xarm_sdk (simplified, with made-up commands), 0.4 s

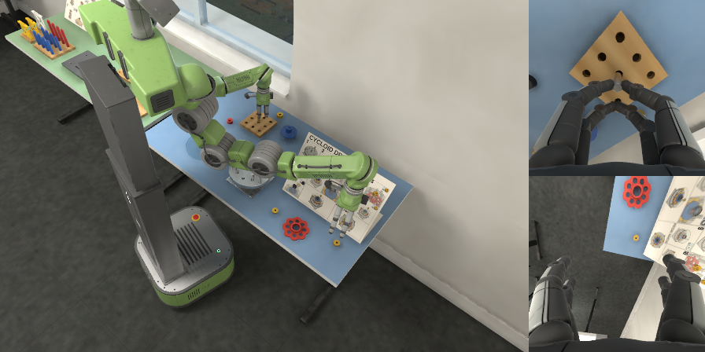R 371 -648 345, 0 0 -100, 87 49 0, 126, tips 18 -74 147, 18 74 147, -18 74 147, -18 -74 147. L 597 145 79, 0 0 -100, 50 86 0, 7, tips 18 12 146, 18 -11 146, -18 -6 145, -18 4 145. Base. Camera -302 -1072 1462, 38 50 -78, 82 -57 4
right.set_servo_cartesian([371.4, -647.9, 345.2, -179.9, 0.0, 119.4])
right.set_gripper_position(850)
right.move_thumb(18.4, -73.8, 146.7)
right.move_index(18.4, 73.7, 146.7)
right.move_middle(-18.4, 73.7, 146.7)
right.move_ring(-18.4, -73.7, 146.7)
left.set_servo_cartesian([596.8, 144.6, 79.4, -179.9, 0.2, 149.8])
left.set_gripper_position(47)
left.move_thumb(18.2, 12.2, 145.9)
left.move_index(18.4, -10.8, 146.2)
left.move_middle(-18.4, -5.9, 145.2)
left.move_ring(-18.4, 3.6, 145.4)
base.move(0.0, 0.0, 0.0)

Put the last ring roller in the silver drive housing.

right.set_servo_cartesian([370.9, -648.1, 345.3, -179.9, 0.0, 119.4])
left.set_servo_cartesian([549.1, 100.0, 136.0, -179.8, 0.0, 139.4])
left.set_gripper_position(0)
left.move_thumb(18.2, -11.7, 132.4)
left.move_index(18.4, 24.7, 124.3)
left.move_middle(-18.4, 26.4, 122.9)
left.move_ring(-18.4, -28.6, 122.2)
base.move(-0.1, -0.2, 0.0)
